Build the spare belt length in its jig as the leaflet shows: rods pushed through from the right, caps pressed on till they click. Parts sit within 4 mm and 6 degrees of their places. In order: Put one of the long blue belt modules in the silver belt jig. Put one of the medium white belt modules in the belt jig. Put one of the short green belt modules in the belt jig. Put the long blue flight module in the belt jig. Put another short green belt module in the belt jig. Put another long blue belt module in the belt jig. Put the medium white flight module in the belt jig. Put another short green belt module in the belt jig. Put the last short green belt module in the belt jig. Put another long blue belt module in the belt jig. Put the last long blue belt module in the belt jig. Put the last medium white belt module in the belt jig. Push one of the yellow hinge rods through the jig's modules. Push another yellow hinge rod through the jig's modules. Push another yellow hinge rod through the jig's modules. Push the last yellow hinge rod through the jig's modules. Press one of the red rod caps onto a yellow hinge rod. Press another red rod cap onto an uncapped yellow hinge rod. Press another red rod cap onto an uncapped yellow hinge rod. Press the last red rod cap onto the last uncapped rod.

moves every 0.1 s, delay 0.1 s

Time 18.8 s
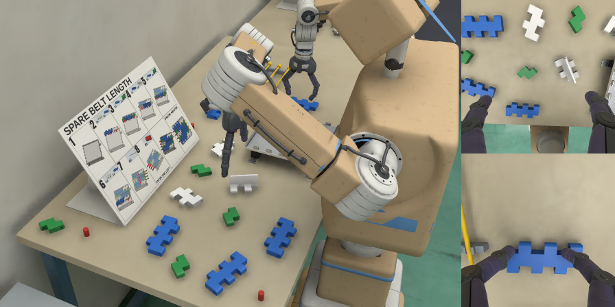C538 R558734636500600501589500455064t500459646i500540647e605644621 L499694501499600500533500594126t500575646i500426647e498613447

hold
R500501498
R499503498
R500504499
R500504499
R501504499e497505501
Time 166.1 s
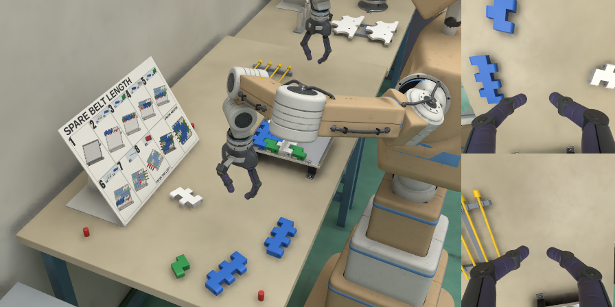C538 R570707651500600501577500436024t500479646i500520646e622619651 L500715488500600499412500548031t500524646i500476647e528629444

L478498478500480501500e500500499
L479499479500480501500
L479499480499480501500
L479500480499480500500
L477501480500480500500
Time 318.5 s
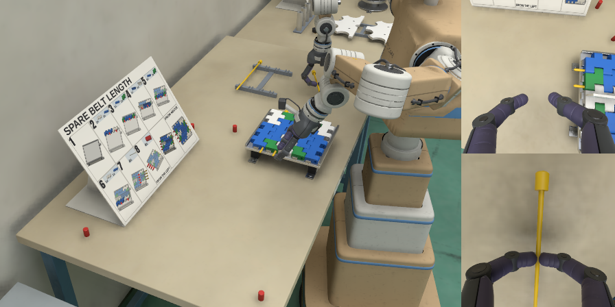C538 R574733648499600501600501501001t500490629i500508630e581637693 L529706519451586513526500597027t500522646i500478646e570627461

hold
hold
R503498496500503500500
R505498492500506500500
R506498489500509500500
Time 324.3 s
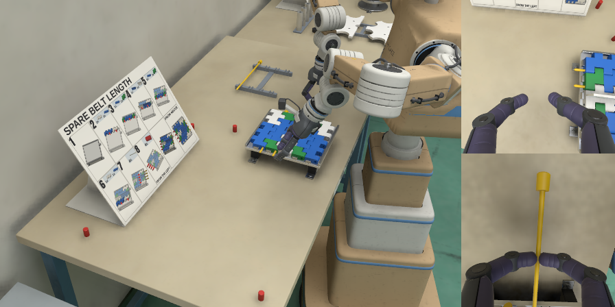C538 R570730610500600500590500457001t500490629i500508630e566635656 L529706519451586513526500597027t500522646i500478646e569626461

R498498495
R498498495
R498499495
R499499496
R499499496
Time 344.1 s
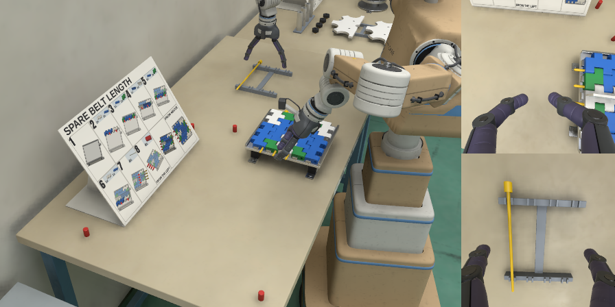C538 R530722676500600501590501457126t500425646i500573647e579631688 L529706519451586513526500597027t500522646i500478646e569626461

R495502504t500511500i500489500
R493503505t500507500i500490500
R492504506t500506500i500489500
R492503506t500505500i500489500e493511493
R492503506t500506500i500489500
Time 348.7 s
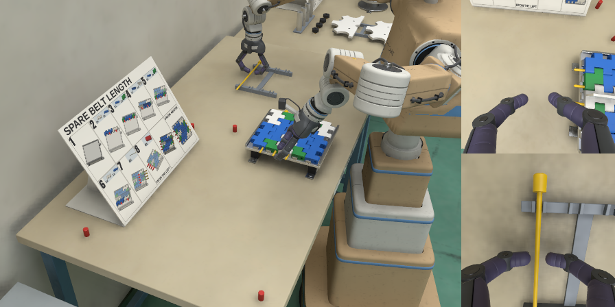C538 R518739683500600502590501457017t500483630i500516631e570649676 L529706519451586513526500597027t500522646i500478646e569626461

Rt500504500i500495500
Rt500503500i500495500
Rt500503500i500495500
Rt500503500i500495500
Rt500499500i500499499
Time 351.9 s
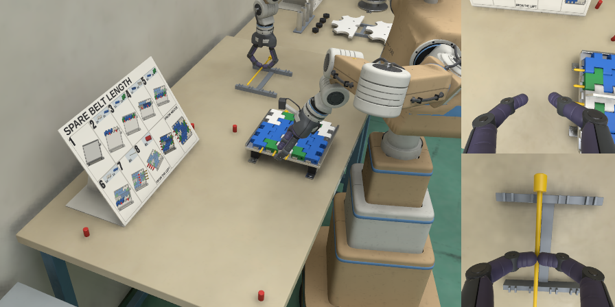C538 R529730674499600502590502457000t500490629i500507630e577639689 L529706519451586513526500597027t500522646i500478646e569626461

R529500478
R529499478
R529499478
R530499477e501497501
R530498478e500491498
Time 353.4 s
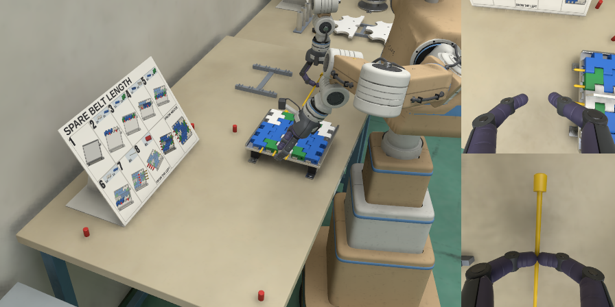C538 R573729640499600501590501457000t500490630i500507630e576637686 L529706519451586513526500597027t500522646i500478646e569626461

R531498478e486487467
R529498478e487490464
R519498473
R508499470
R500499474
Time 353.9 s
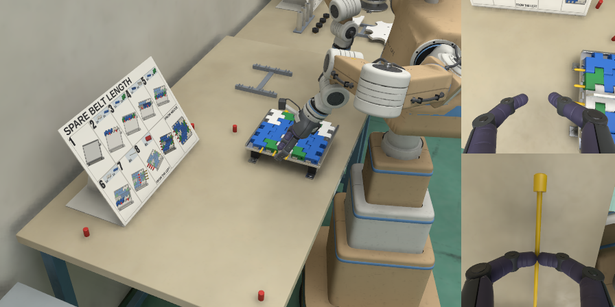C538 R587729627499600501590501457000t500490630i500507630e569633669 L529706519451586513526500597027t500522646i500478646e569626461

R497500482
R497500490
R498500495
R500500498
hold
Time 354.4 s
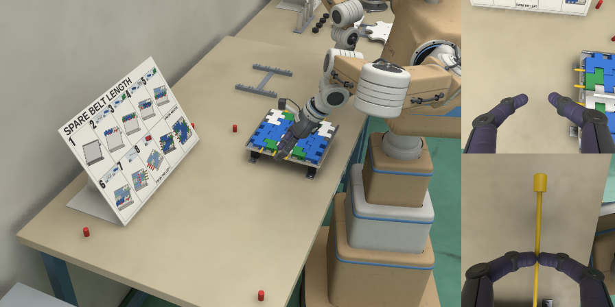C538 R585729618500600501590501457000t500490630i500507630e567634660 L529706519451586513526500597027t500522646i500478646e569626461

hold
hold
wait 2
R500499502
hold
R500499501
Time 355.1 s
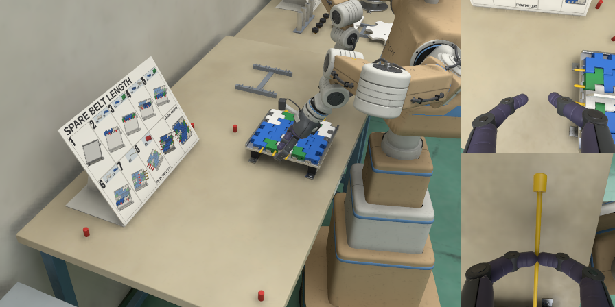C538 R585729618500600501590501457000t500490630i500507630e567634660 L529706519451586513526500597027t500522646i500478646e569626461

hold
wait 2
R501499501499500501500
R501500500498501501500
R500500499
R500499499
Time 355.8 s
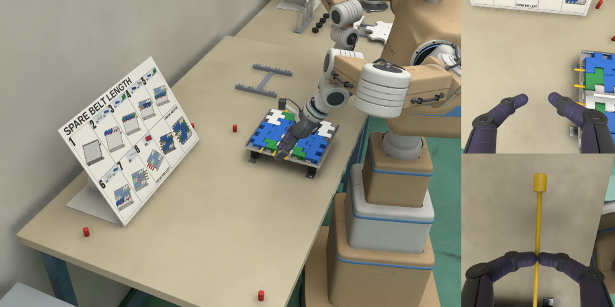C538 R585730618499600500590501456000t500490630i500507630e567634661 L529706519451586513526500597027t500522646i500478646e569626461

R500498499
R501498499
hold
hold
hold
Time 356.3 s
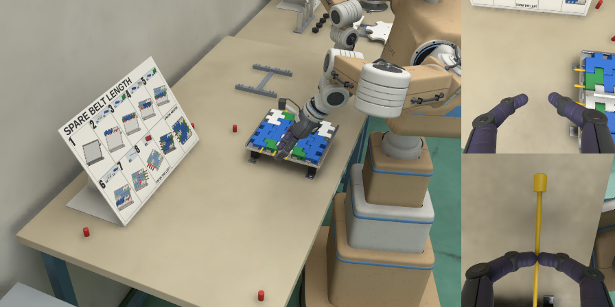C538 R584729617499600499590501456000t500490630i500507630e567634660 L529706519451586513526500597027t500522646i500478646e569626461

hold
R501498499
R500498498
R500498497
R500499496500499500500
R499499496
R499499496
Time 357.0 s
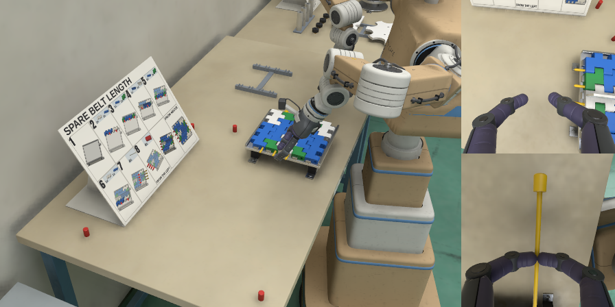C538 R584729615499600500590500457000t500490630i500507630e567634659 L529706519451586513526500597027t500522646i500478646e569626461

R499499495
R499499495
R499499495
R499499496
R499499496
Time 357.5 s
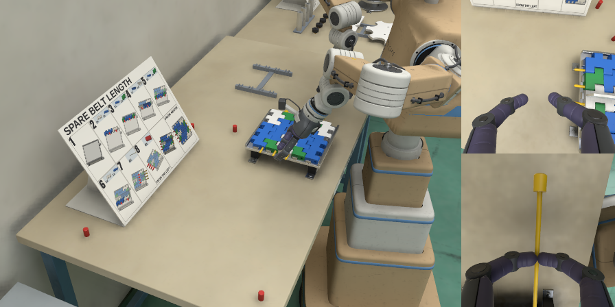C538 R583729613499600500590501457000t500490630i500507630e566634657 L529706519451586513526500597027t500522646i500478646e569626461

R499499495
R499499495
R499499495
R500499495
R499499495
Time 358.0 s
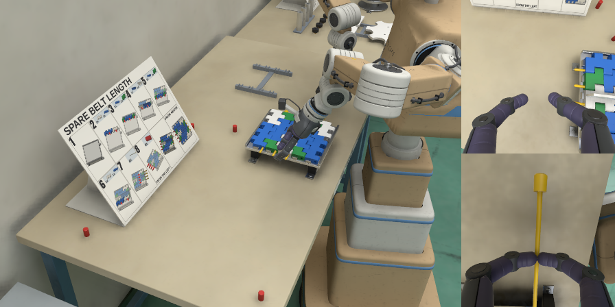C538 R581729610499600500590500457000t500490630i500507630e566634655 L529706519451586513526500597027t500522646i500478646e569626461

R498499495
R498499495
R498499496
R498499496
R498499496
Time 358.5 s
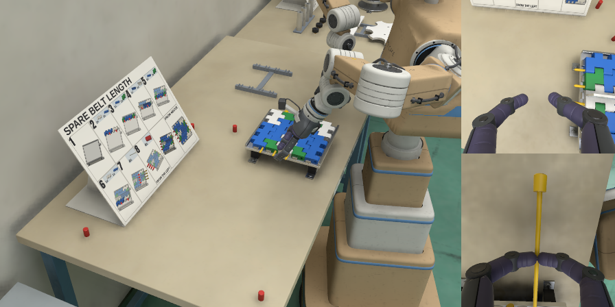C538 R580729607499600500590501457000t500490630i500507630e566635652 L529706519451586513526500597027t500522646i500478646e569626461

R498499495
R498499495
R499499495
R499499495
R499499495
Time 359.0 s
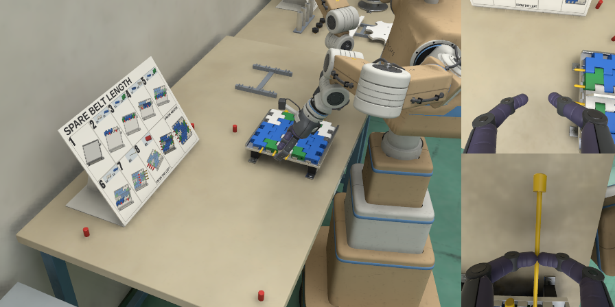C538 R579729604499600500590500457000t500490630i500507630e566635650 L529706519451586513526500597027t500522646i500478646e569626461

R499499496
R499500496
R498500496
R499499496
R499499495
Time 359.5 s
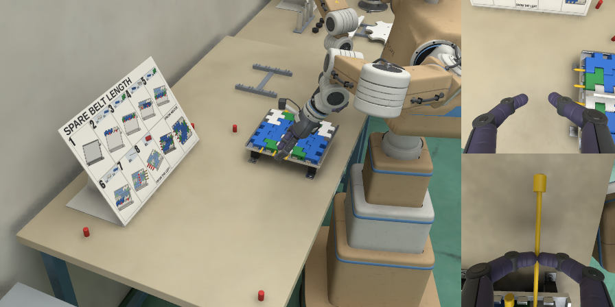C538 R577730602499600500590500457000t500490630i500507630e565635648 L529706519451586513526500597027t500522646i500478646e569626461

R499499495
R499499495
R499499495
R499499495
R499499495
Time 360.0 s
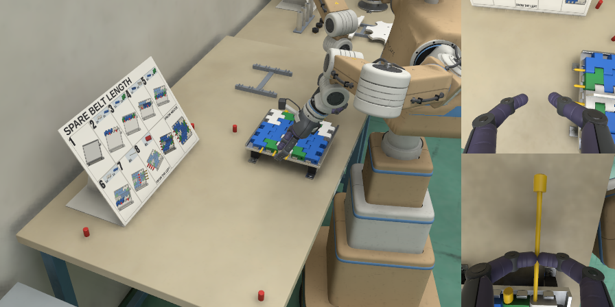C538 R576730599499600500590500457000t500490630i500507630e565636645 L529706519451586513526500597027t500522646i500478646e569626461

R499499496
R498499496
R498499496
R499499495
R499499495
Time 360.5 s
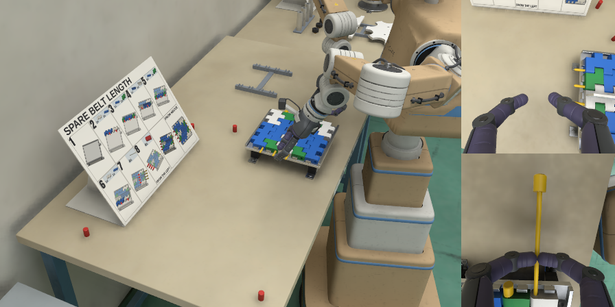C538 R575729596499600500590500457000t500490630i500507630e566636643 L529706519451586513526500597027t500522646i500478646e569626461

R499499495
R499499495
R499499495
R499500495
R499500495
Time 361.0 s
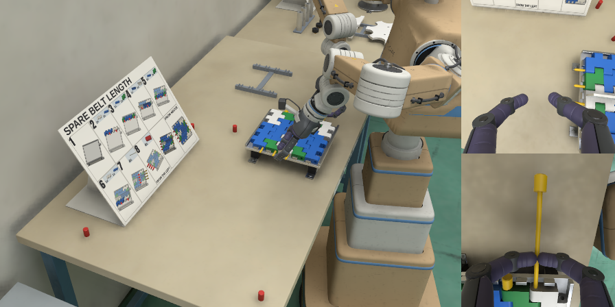C538 R574729593499600500590500457000t500490629i500507630e566636641 L529706519451586513526500597027t500522646i500478646e569626461

R501499502
hold
hold
hold
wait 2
Ri500495498
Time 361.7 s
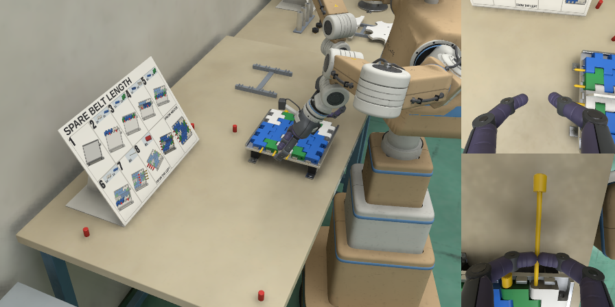C538 R574729593499600500590500457000t500490629i500507630e566636641 L529706519451586513526500597027t500522646i500478646e569626461

Rt500498504i500501504
Rt500480515i500522516
Rt500456519i500547519
Rt500445512i500561511
Rt500459502i500546501
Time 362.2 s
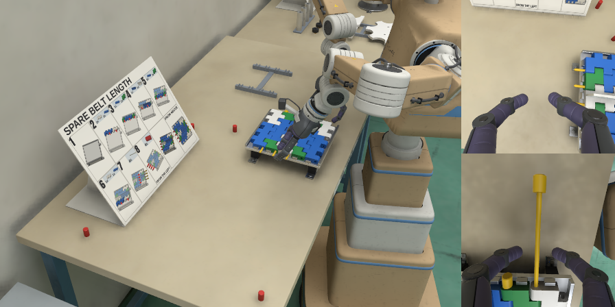C538 R574729593499600500590501457061t500460648i500538649e566636641 L529706519451586513526500597027t500522646i500478646e569626461

hold
Rt500490497i500509497
Rt500495499
Rt500499500i500502499
Rt500499500
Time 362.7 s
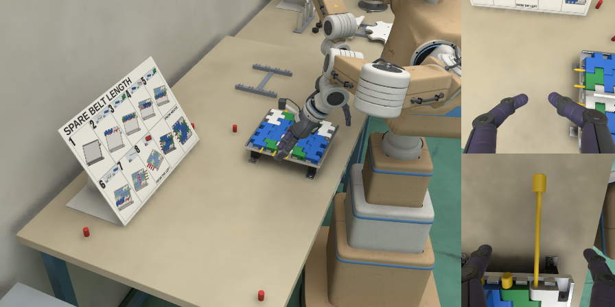C538 R574729593499600500590500457126t500426646i500573647e566636641 L529706519451586513526500597027t500522646i500478646e569626461

Rt500504500i500495500
R503497504t500512500i500488500
R506494509i500488500
R508492516t500510499i500489499
R510492521t500506500i500489500
R512494526t500505500i500488500
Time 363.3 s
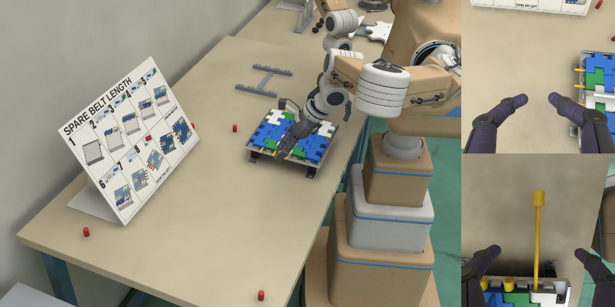C538 R576727598499600499590501457101t500440646i500558647e566635644 L529706519451586513526500597027t500522646i500478646e569626461

R513497528t500505500i500488500
R514499529t500506500i500488500
R515500528t500507500i500488500
R515500525t500508500i500488500
R513498523t500508500i500488500
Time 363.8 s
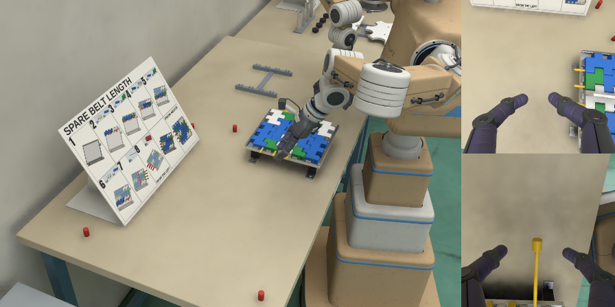C538 R582727611499600499590501457074t500450646i500540647e566634656 L529706519451586513526500597027t500522646i500478646e569626461

R509498518t500508500i500488500
R506498513t500508500i500488500
Rt500509500i500489500
R502499503t500512500i500495500
Rt500512500i500496500
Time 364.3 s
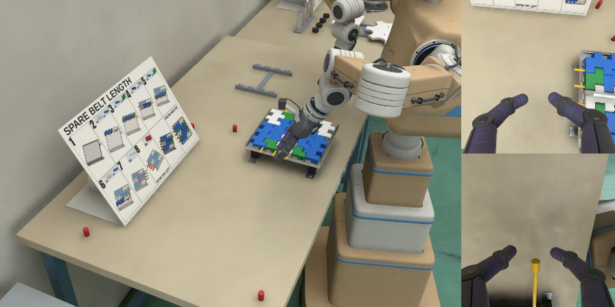C538 R585726618499600499590501457044t500463646i500524647e567633662 L529706519451586513526500597027t500522646i500478646e569626461

Rt500513500
Rt500502499i500495499
Rt500504498i500491497
Rt500503499i500498499
R501499500t500503501i500499501
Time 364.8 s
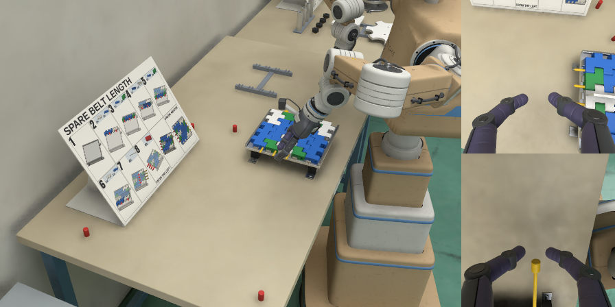C538 R585726618499600500590500457025t500475645i500516645e567634662 L529706519451586513526500597027t500522646i500478646e569626461

R500500500t500503501i500499502
R500500500t500504500
R500500500t500505500i500495500
Rt500505500i500495500
R500499499t500505500i500495500
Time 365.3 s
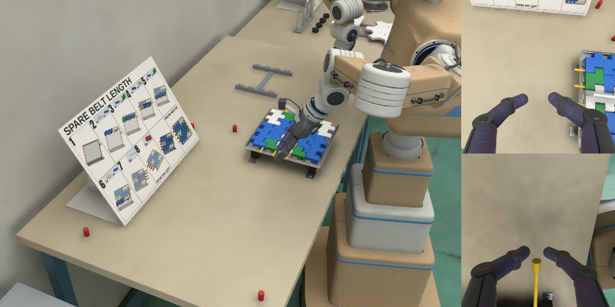C538 R585727618499600500590500457016t500481646i500514647e567634662 L529706519451586513526500597027t500522646i500478646e569626461

R500498498t500505500i500495500
R499498497t500505500i500495500
R499499497t500505500i500494500
R499500497t500505500i500495500
R499499496t500505500
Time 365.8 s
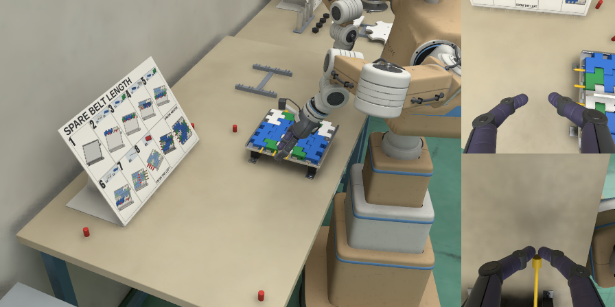C538 R584727616499600500590500457001t500489646i500507647e567634661 L529706519451586513526500597027t500522646i500478646e569626461

R499499495t500505500
R499499495t500502499i500495498
R499499495t500505497i500490495
R499499495t500507496i500488494
R499499496t500507497
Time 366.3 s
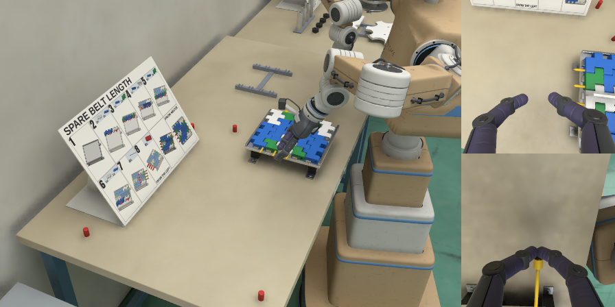C538 R583727614499600500590501457000t500492646i500505647e566634659 L529706519451586513526500597027t500522646i500478646e569626461

R498499496
R498499495
R499499495
R499499495
R499499496e500497496
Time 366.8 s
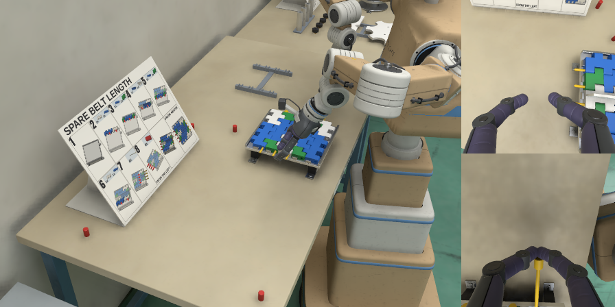C538 R581727611499600500590500457000t500492646i500504647e566634656 L529706519451586513526500597027t500522646i500478646e569626461

R499499496
R498499496
R499499496
R499499495
R499499495
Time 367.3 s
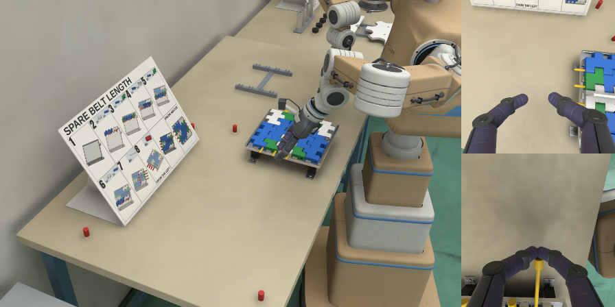C538 R580727608499600500590500457000t500492646i500504647e566633654 L529706519451586513526500597027t500522646i500478646e569626461

R499500495
R499500496
R499499496
R499499495
R499499495
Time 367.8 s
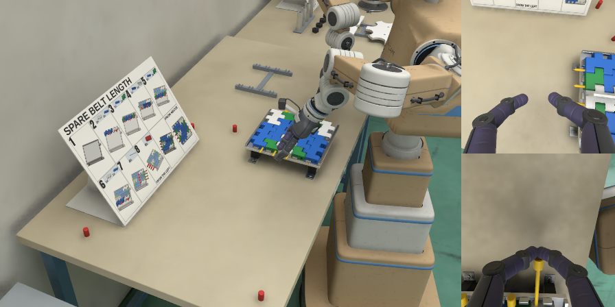C538 R579727605499600500590500457000t500492646i500504647e566634651 L529706519451586513526500597027t500522646i500478646e569626461

R499498495
R499498495
R498499495
R498499495
R499499495
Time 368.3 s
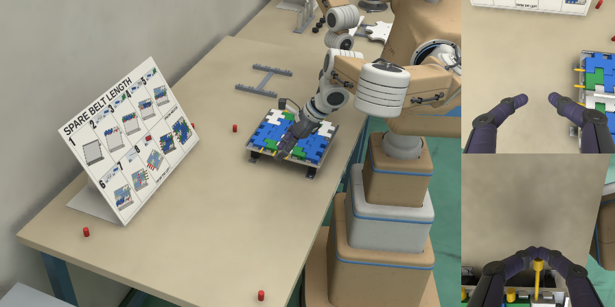C538 R577727602499600500590500457000t500492646i500504647e566634649 L529706519451586513526500597027t500522646i500478646e569626461

R500499495
R500499495
R499499496
R499499496
R499499496
